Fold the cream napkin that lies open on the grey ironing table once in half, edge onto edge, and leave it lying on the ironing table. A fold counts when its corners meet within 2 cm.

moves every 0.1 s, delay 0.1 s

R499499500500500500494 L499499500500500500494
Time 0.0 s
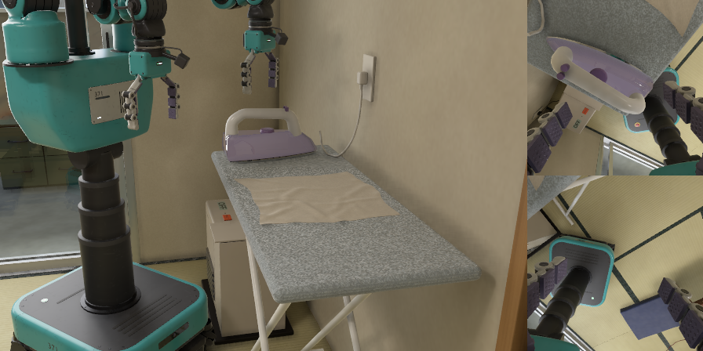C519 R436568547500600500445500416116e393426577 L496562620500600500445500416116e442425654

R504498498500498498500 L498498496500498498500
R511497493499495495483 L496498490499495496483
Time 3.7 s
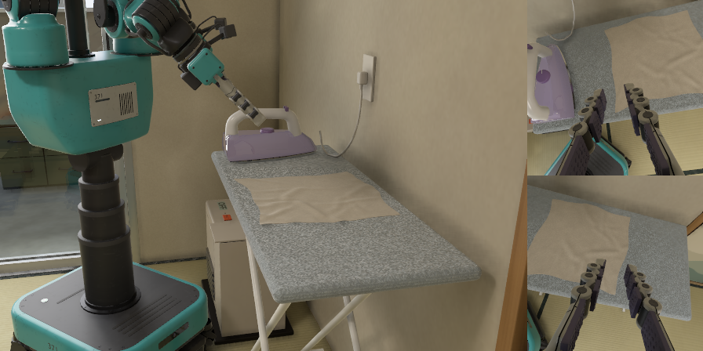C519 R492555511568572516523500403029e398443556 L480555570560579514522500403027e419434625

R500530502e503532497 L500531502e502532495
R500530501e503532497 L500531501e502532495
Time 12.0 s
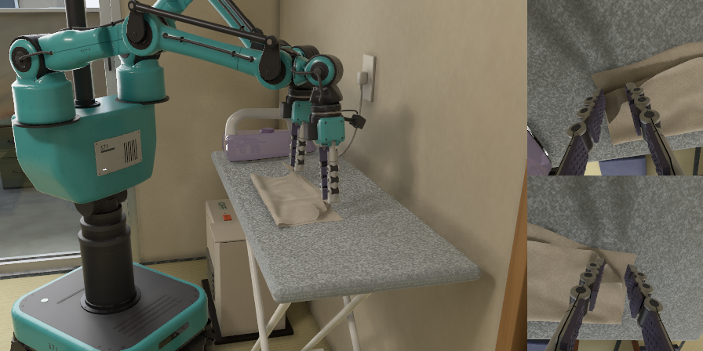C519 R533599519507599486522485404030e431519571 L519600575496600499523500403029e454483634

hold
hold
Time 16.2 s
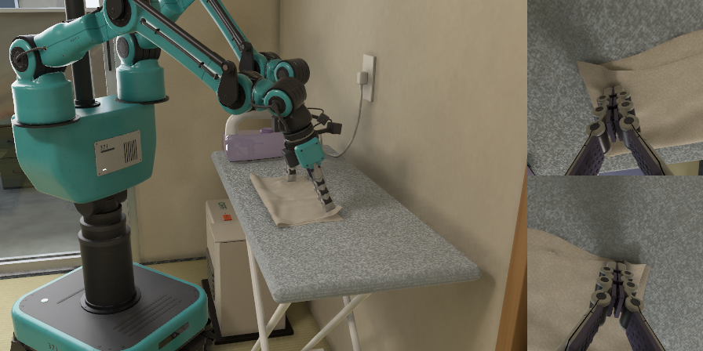C519 R533606520538592509523501403000e424507563 L515607573500600500523500403000e453486631

R515498483 L495499499
R509492489 L496494499
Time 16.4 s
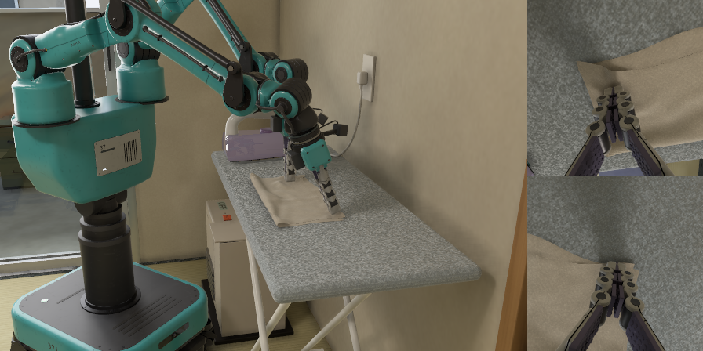C519 R536606516537592509523501403000e426516561 L514607573500600500523500403000e453485631

R501485494500500499513 L496487500500500500513
R493472498499500500500 L494473500
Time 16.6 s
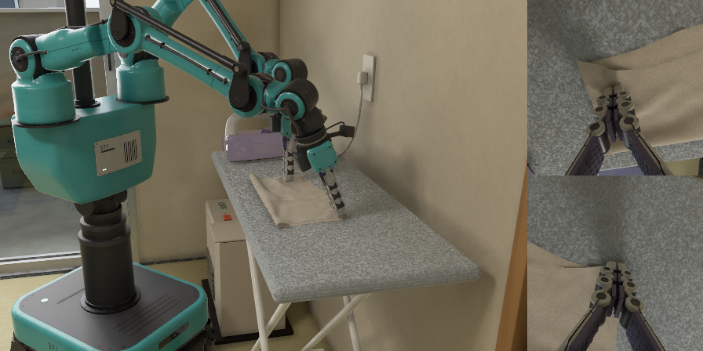C519 R538606514537592509523501403000e426517561 L514607573500600500523500403000e452485631

R487461498499500502537 L491461499500500500537
R484455498499500504500 L487454498
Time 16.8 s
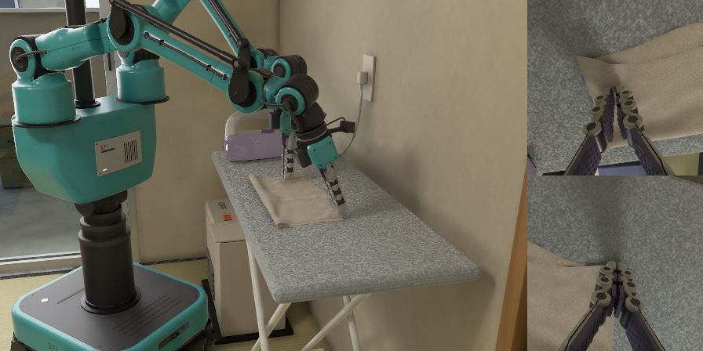C519 R537602514538592509523501403000e425514561 L513604573500600500523500403012e451483631

R483454497499501505540 L484453497500500500540
R482456496498500507533 L480455496499500500534
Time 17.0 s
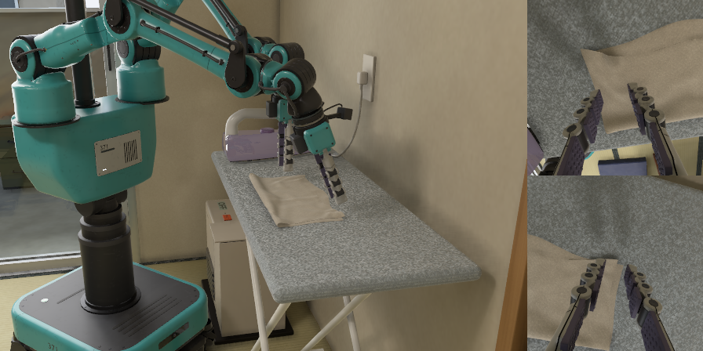C519 R534592513535593509523501403041e423506562 L510594572500600500523500403040e446476635

R482459496498500508540 L477458495499500500540
R484466497498500507520 L478465495500500500519
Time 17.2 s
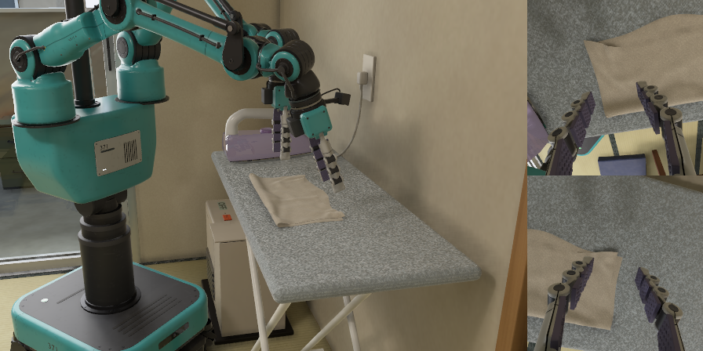C519 R532587513532594508522501403071e422504562 L508588571500600500523500403070e444473636

R487475498498500506500 L482473496
R493485499 L489484498
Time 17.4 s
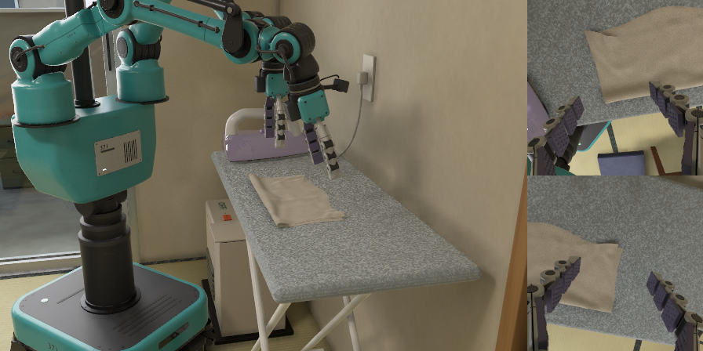C519 R529580512527596507523501403091e421501563 L504581570500600500523500403089e440470638

R497493501
hold
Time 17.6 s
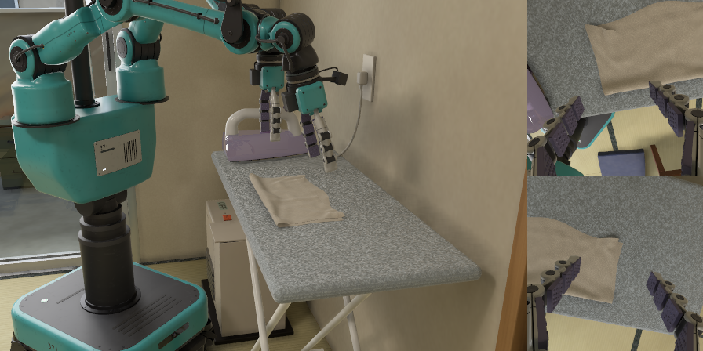C519 R527577511525597506523500403091e421500563 L501578570500600500523500403089e438468639

hold
hold
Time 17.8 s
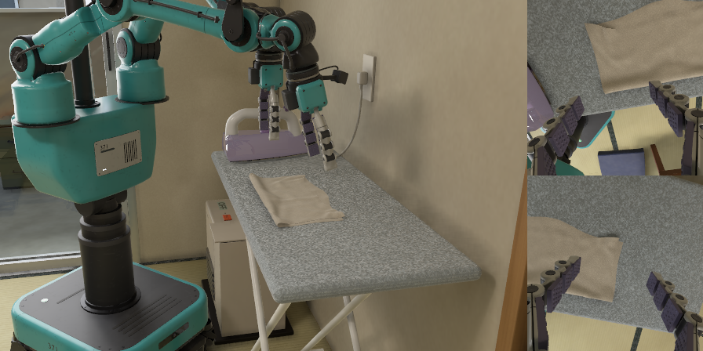C519 R527577511524597506523500403091e421500563 L501578570500600500523500403089e438468639

hold
hold
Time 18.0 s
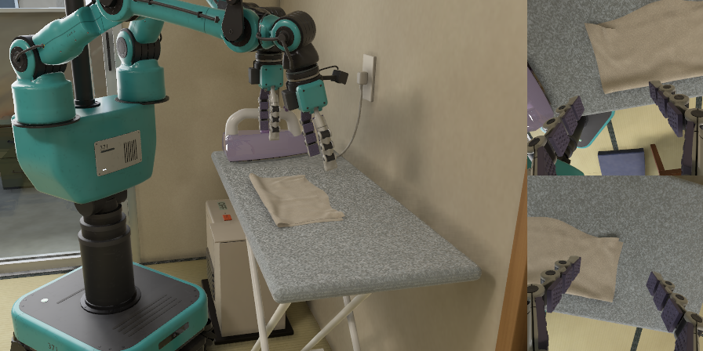C519 R527577512524597506523500403091e420500563 L501578570500600500523500403089e438468639

hold
hold
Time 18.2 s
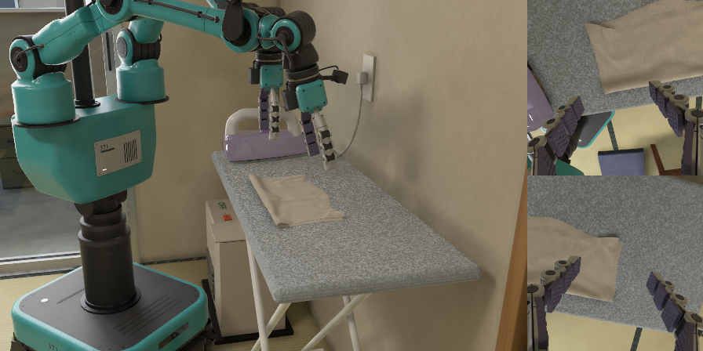C519 R527577512524597506523500403091e420500563 L501577570500600500523500403089e438468639

hold
hold
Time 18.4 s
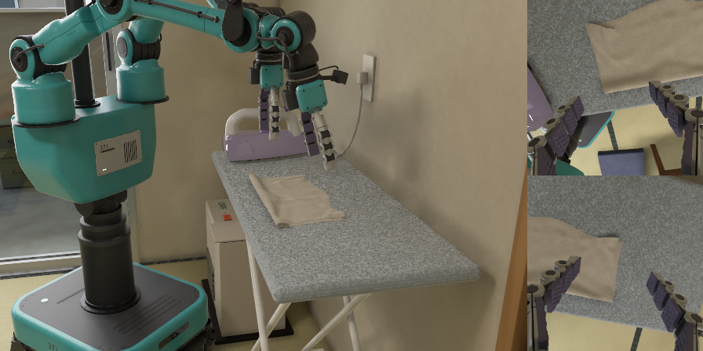C519 R527577512524597506523500403091e420500563 L501578570500600500523500403089e438468639

done
